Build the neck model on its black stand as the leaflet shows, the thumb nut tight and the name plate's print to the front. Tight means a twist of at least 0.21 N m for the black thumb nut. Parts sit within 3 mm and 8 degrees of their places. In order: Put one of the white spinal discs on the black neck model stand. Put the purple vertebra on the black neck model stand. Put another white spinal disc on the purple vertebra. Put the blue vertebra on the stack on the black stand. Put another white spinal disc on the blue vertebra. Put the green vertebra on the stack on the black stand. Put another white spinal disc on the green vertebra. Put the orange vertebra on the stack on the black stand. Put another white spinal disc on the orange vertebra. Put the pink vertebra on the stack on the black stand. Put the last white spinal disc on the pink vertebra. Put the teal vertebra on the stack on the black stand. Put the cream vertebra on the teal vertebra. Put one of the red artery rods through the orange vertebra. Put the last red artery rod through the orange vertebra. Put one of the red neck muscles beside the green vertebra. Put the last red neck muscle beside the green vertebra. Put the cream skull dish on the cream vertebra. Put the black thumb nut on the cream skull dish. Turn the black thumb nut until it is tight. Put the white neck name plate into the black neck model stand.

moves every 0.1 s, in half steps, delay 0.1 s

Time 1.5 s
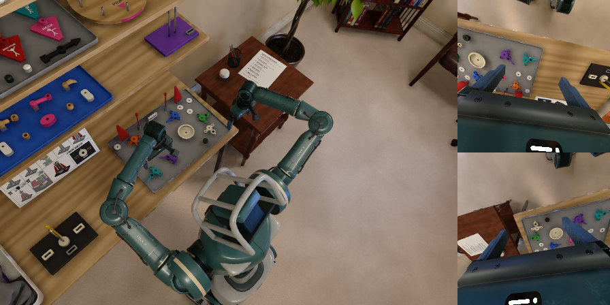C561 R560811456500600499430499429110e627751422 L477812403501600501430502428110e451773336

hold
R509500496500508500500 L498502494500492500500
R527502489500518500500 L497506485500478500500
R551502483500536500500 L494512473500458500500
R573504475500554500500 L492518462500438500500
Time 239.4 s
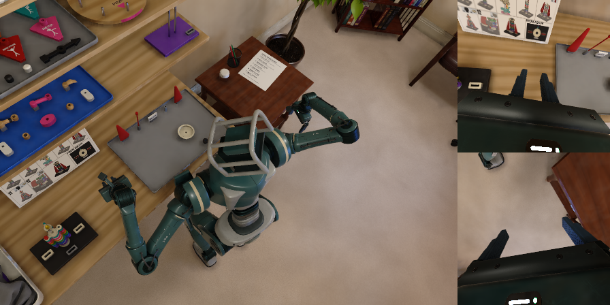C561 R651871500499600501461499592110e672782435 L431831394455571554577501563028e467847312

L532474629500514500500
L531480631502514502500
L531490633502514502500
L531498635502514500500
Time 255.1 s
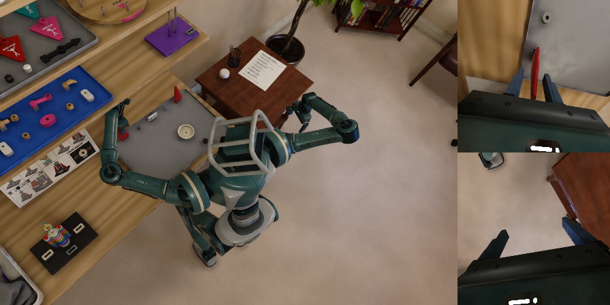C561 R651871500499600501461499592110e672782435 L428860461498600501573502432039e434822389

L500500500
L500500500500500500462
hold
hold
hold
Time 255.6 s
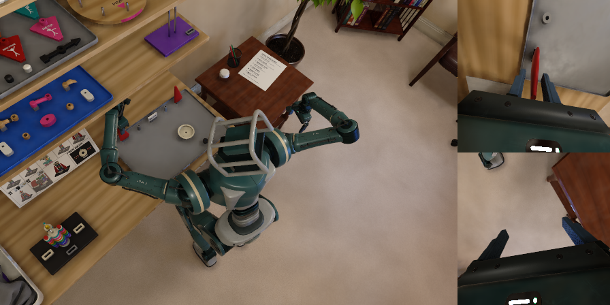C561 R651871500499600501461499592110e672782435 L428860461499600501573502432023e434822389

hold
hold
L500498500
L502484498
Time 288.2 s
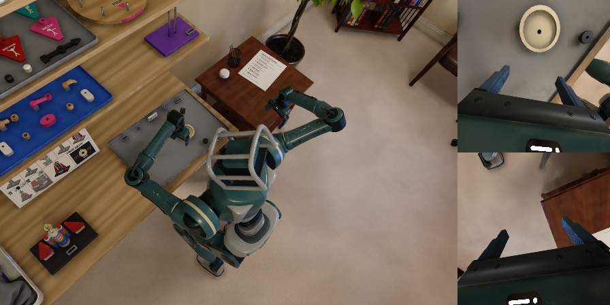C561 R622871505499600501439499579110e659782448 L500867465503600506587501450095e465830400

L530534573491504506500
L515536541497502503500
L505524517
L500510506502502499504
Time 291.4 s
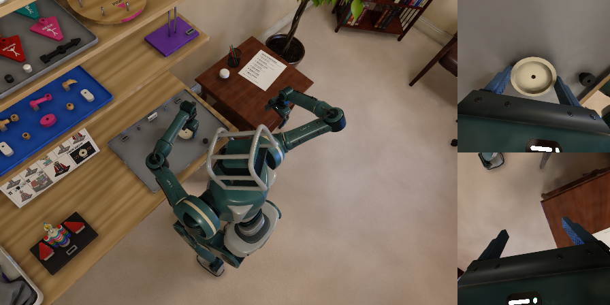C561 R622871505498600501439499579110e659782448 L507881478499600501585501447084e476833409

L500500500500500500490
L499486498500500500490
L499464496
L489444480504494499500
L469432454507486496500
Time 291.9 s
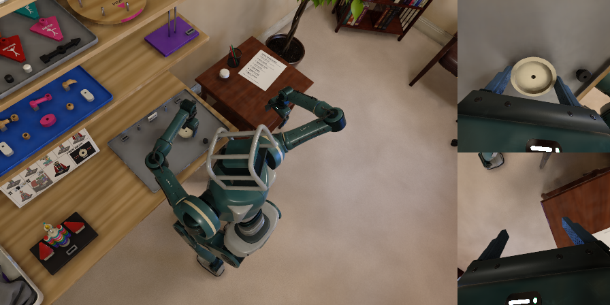C561 R622872505498600501439499579110e659782448 L506874476499600502586502448084e474830408

L450436428512478493500
L440454406514472492500
L435470397514468492500e412522387
L433476396514468492500e424524379
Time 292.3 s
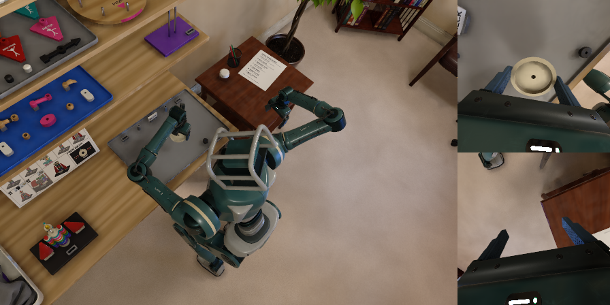C561 R622871505498600501439499579110e659782448 L494863459502599513594502466084e455831388

L433476396517470493500e437518374
L433474396517470495500
L431474396517468495500
L431474396516468498500
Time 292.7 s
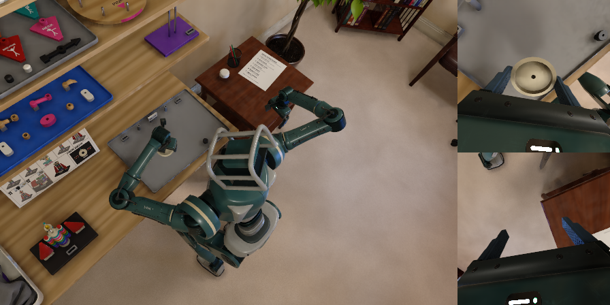C561 R622871505498600501439499579110e659782448 L479857437502596527599502488084e444834360

L431472396514468498500
L429472397515470500500
L427470395513470501500
L425468396509468502500
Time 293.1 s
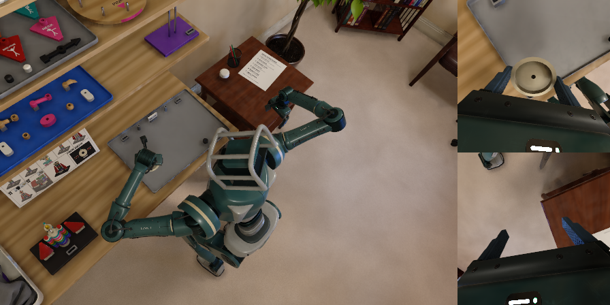C561 R622871505498600501439499579110e659782448 L466852418495593537600502509084e442833336

L424466400504468501500
L420466401502470499500
L417464400499470498500
L418462402496468499500
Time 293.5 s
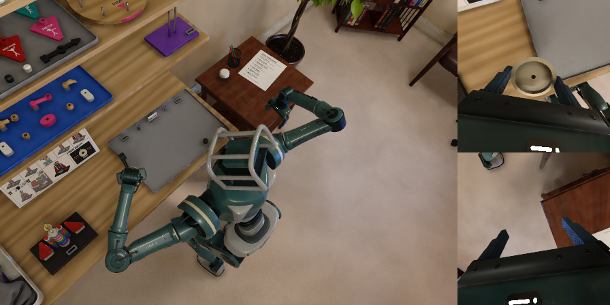C561 R622871505498600501439499579110e659782448 L447844394486592538594501534084e453825304

L415460405491468496500
L411460408486470493500
L410458412481470491500
L414454419476472486500
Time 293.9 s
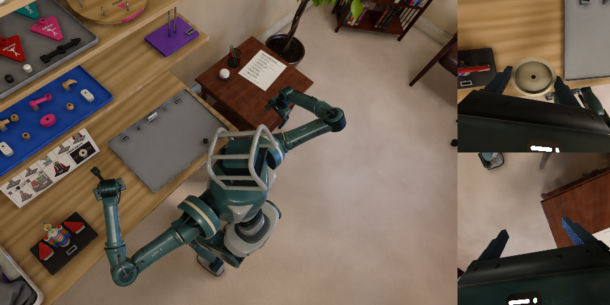C561 R622871505498600501439499579110e659782448 L428835374483595526584501554084e457822298

Re500500500 L424458433476476486500e472484541
Re500500500 L442472451482482488500e487464520
L456478460488488493500e500456506
L462482465490490492500e503456503
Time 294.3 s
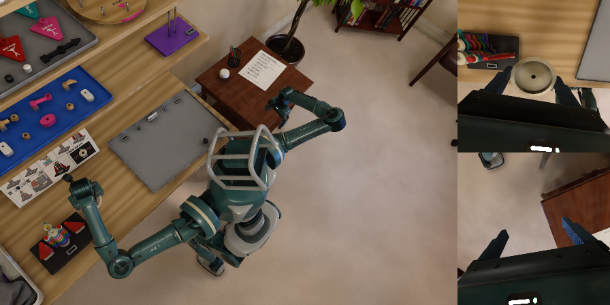C561 R622871505498600501439499579110e659781448 L414828363490599511576501565084e454816303

L462482465490490492500e505454503
L447482450490488492500e504448507
L431482427487486491500e504444514
L421488411490488492500e499454519
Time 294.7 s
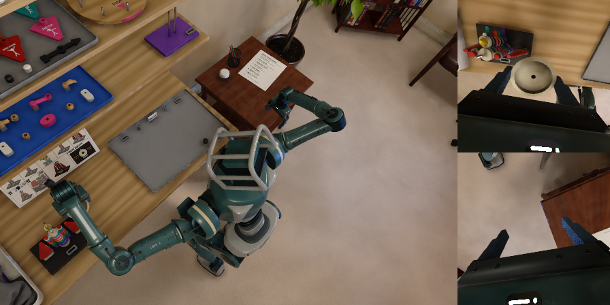C561 R622871505498600501439499579110e659782448 L403825352496600503570500571084e454806305

L419498406492490494500e496470524
L431506419
L449508441496498501500
L472506466
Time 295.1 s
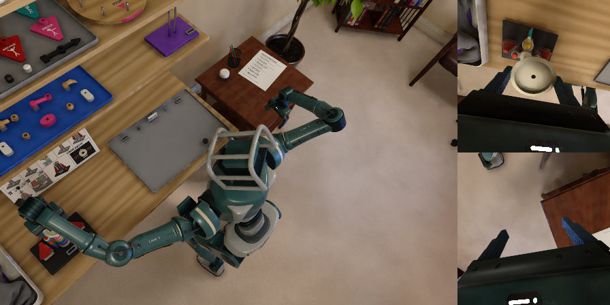C561 R621871505498600501439499579110e659782448 L389825335500600500566500575084e453801310

L488504487
hold
hold
hold
hold
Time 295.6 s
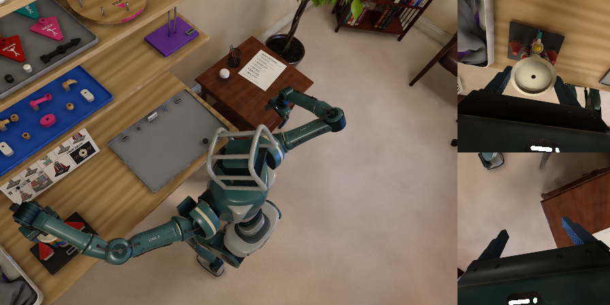C561 R622871505498600501439499579110e659782448 L387825333499600499567502575084e453801310

hold
hold
L498500501
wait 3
L501500502
L497500505
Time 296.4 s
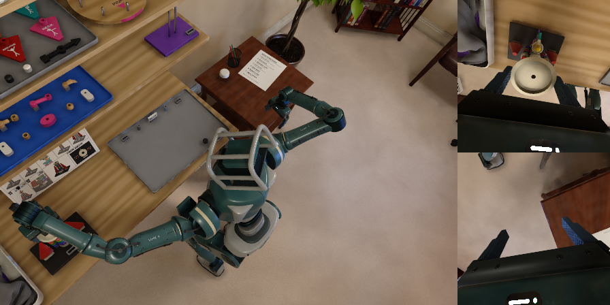C561 R622871505498600501439499579110e659782448 L387825333499600499567502575084e452801310

L491502506
L489502507
L491502506
L492500508
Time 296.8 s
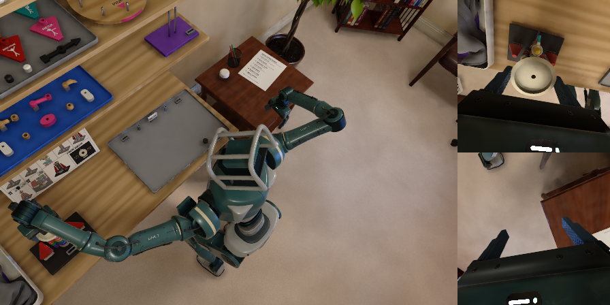C561 R622871505499600501439499579110e659782448 L385826334499600499567501575084e452800313

L490502509
L491502506
L497504503
L500506500
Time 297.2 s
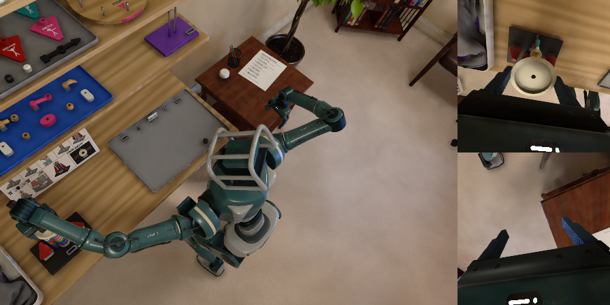C561 R621871505499600501439499579110e659782448 L384826336499600499567502575084e451800315

L499510498
L500510500
L500510500
L500512500
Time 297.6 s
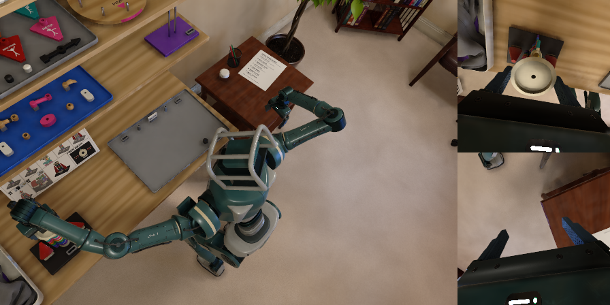C561 R622871505498600501439499579110e659782448 L384828336499600499567502575084e451801314

L500512500
L500512500
L502510499
L502512499
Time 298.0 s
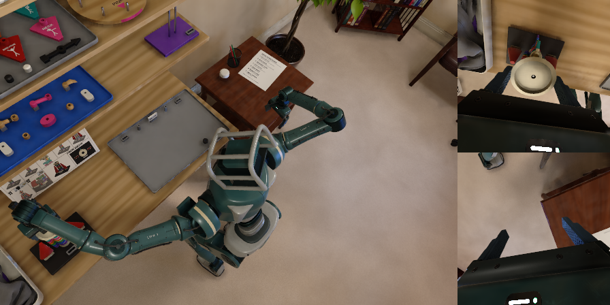C561 R622871505498600501439499579110e659782448 L384831336499600499567502575084e451802313

L500512500
L500512500
L500510500
L499510498
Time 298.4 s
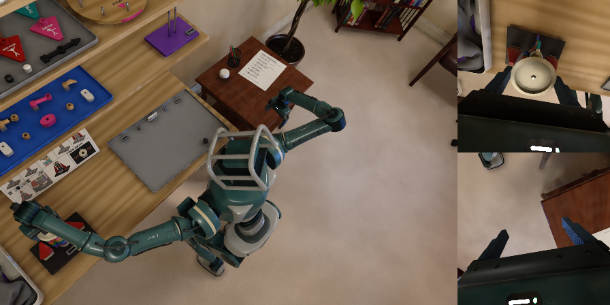C561 R622871505498600501439499579110e659782448 L384833336499600499567502575084e451803312

L499512498
L500512500
L501512502
L500508500
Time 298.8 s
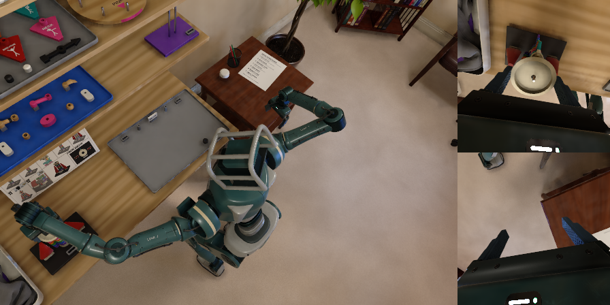C561 R622871505498600501439499579110e659782448 L384836336499600499567502575084e451805311

hold
L500500500
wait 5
L498500501500500500514
L498500501500500500512
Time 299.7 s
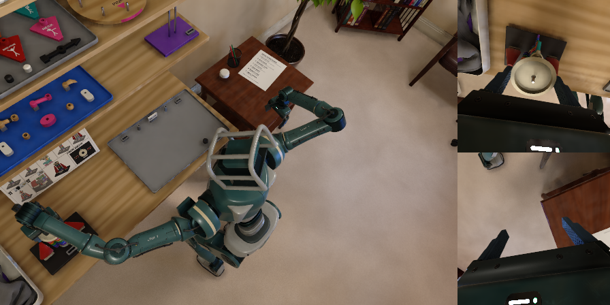C561 R622871505498600501439499579110e659782448 L384836336499600499567502575084e451804311

L500500500
hold
L502488499
L502466499
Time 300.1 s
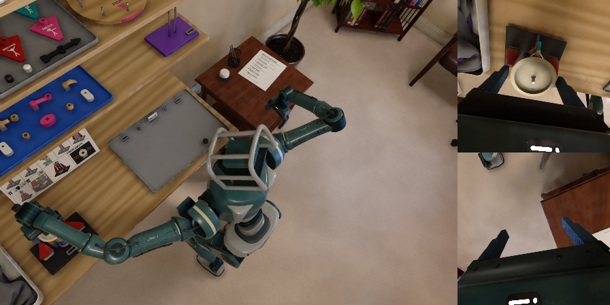C561 R622871505498600501439499579110e659782448 L384836336499600499567502575096e451804311

L515454494506494507493
L538460486513482519500
L556470477519472526496
L573486501519472526500
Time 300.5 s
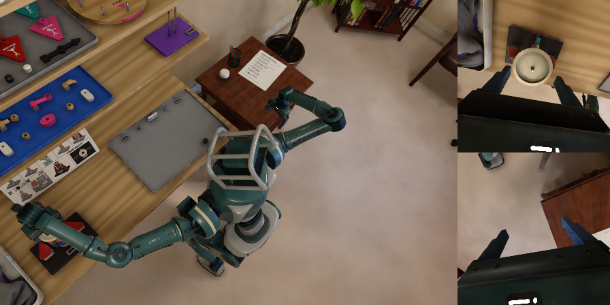C561 R622871505498600501439499579110e659782448 L389828334490599505560503580085e457809299

L591504538516478521497
L599518567509484512500
L596524580505490505497
L592528589502494501500
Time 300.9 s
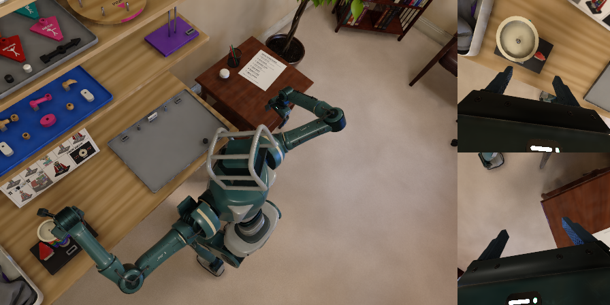C561 R622871505498600501439499579110e659782448 L408828342475596511547502588079e465820289

L591530594
L588532597499498498500
L587536595499498498495
L587534595501498498500
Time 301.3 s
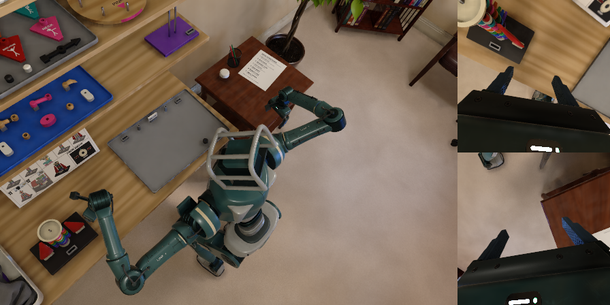C561 R622871505499600501439499579110e659782448 L424834359473596511544502590079e464819290

L587532595501498498500e470454543
L588532597501498496500e467438554
L587532595501498498495
L589534594499498498500
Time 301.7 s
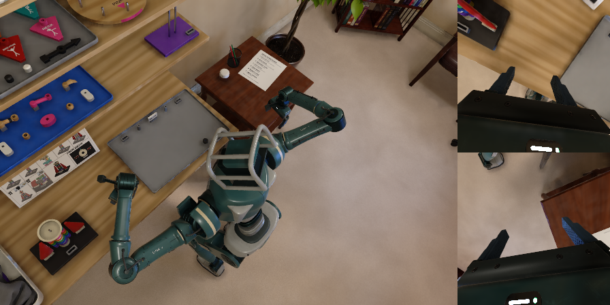C561 R622871505499600501439499579110e659781448 L444841382473596510542502591070e456806303

L590534596499498498497
L590534596501498498500
L589536594501496498497e479440632
L589534594501496496500e491446645
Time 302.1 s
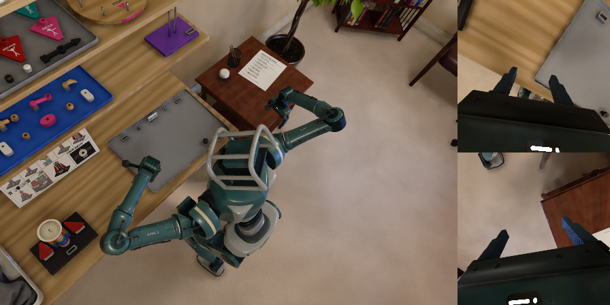C561 R622871505499600501439499579110e659782448 L463848401473596510540502592063e449793328

L589532594498494494496e501458651
L591532594498492492500e514472654
L593534593498490492495e526484650
L594534595497488490500e534496644
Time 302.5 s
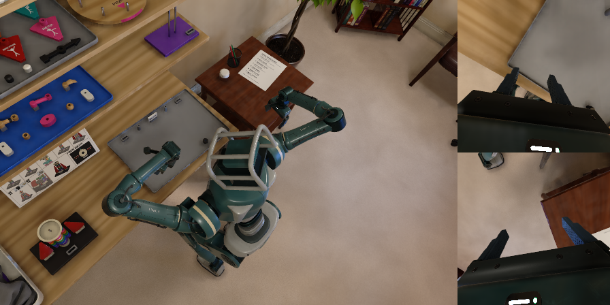C561 R621872505499600501439499579110e659782448 L482855421476597507535502594055e452786360

L594532595499486488495e544506635
L594530595498484486500
L595530593498482484495
L595530593497480482500
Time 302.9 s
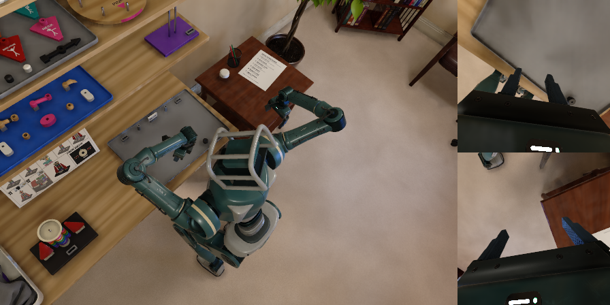C561 R622871505499600501439499579110e659781448 L501861440483599502524502597045e462788386

L597528592497480482495
L595532593500480484500
L592536589500480484500
L575542573501484487500
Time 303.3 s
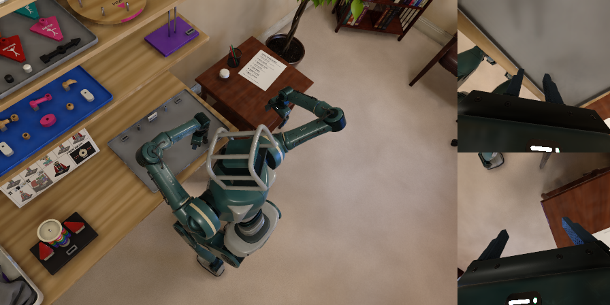C561 R622871505499600501439499579110e659781448 L520868459495600499510502600039e477797405

L548544547500490492500
L523534523501496496500
L509516510501498498503
hold
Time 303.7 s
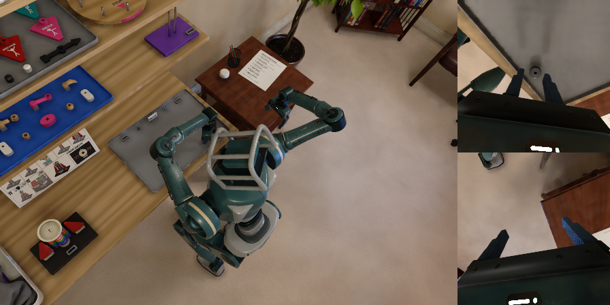C561 R622871505499600501439499579110e659781448 L529875468500600498503502600039e482803411

L502500499502500499496
hold
L500500500
hold
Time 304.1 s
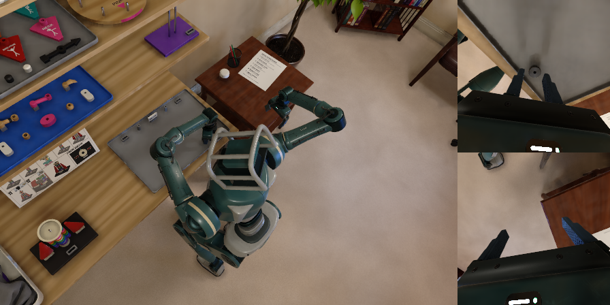C561 R622871505498600501439499579110e659782448 L529875468500600499503501600038e482803411

hold
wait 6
L502512499
L502526501
L503530503
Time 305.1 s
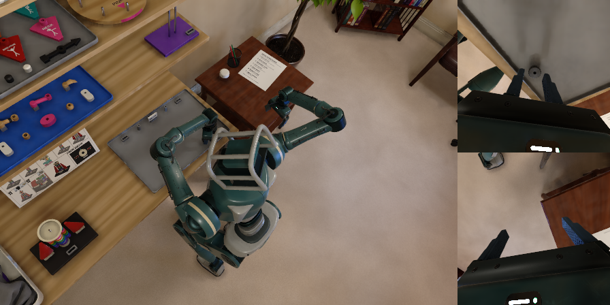C561 R622871505498600501439499579110e659782448 L529878468500600499503501600038e483804411

L501526502
L500516500
hold
hold
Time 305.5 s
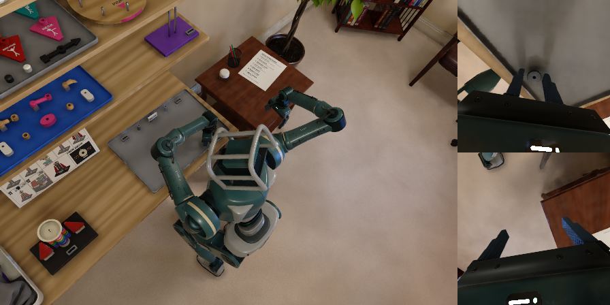C561 R622871505498600501439499579110e659782448 L529881468500600499503501600038e483806412

hold
L500500500500500500462
hold
hold
hold
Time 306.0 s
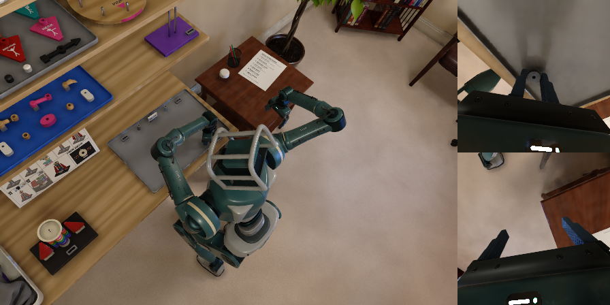C561 R622871505498600501439499579110e659782448 L529881468500600499503501600027e483806412

L499488498
L498464499
L479442485499500502500
L452430461498500509500
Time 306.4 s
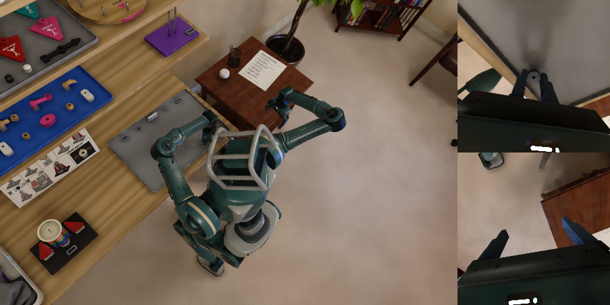C561 R622871505498600501439499579110e659782448 L529876468500600499503501600026e481802410

L428434439499498513500
L413448422500498515500
L405464414498498517500
L400470413499498519500
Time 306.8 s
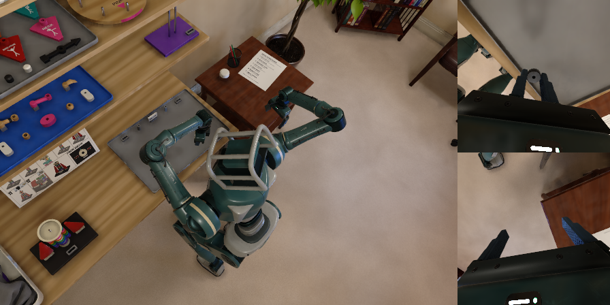C561 R622871505498600501439499579110e659782448 L513864454491600499502501600026e469790395

L400470411499498519500
L400470411499498519500
L400470411498498517500
L400468411498498517500e467474391
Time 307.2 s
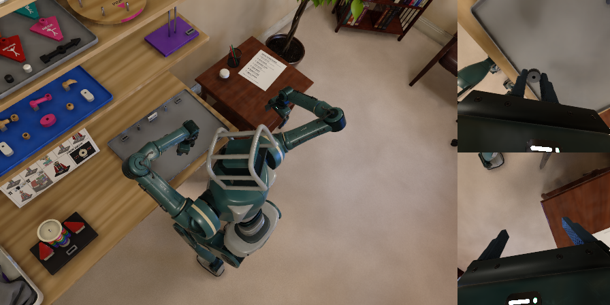C561 R622871505498600501439499579110e659782448 L492857435477597499501501600026e458784374

L402468410498498517500
L401468408498498517500
L399468409498498517500
L400464411498498515500
